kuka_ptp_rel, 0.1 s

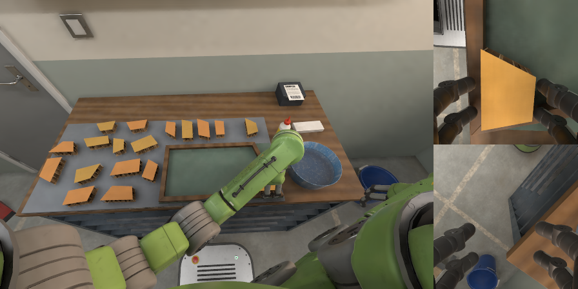R joints 66 -35 96 53 117 151 10, 229 -528 109, 0 0 -100, 75 66 0, 64, tips 18 -40 147, 18 40 147, -18 40 147, -18 -40 146. L joints -55 9 44 60 61 -149 -62, 353 -199 57, 0 0 -100, 100 3 0, 65, tips 18 41 147, 18 -40 147, -18 -40 147, -18 41 147. Torso joints 751. Base. Head -3 56. Camera 103 -6 706, 56 -2 -83, -5 -100 0

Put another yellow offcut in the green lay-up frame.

R: GRIP(64.0)
L: PTP_REL {A1 0.01, A2 -0.12, A3 0.75, A4 -0.37, A5 0.51, A6 -0.61, A7 0.50}
L: GRIP(65.5)
